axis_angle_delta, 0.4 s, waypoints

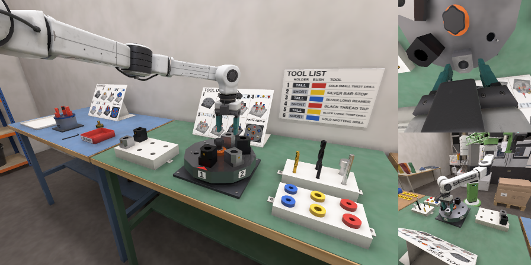R 646 -547 140, 0 0 -100, 62 78 0, 63. Base. Camera -59 -325 415, 92 -13 -36, -16 -99 -4

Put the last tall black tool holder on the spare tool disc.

position: 3.7 6.9 4.0; rotation: 0.01 0.01 1.00 30.9
base: 0.0 0.0 0.0
